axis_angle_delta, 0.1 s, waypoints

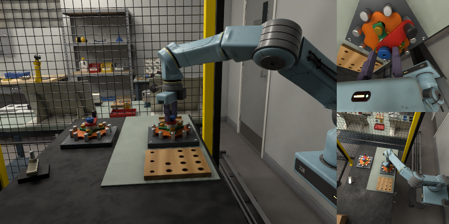R 626 -118 81, -1 0 -100, -54 -84 0, 38. Base. Camera 683 694 318, -5 -96 -27, -100 6 -3

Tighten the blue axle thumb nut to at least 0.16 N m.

position: 0.5 -0.2 0.1; rotation: 0.00 -0.02 1.00 17.6
base: 0.0 0.0 0.0
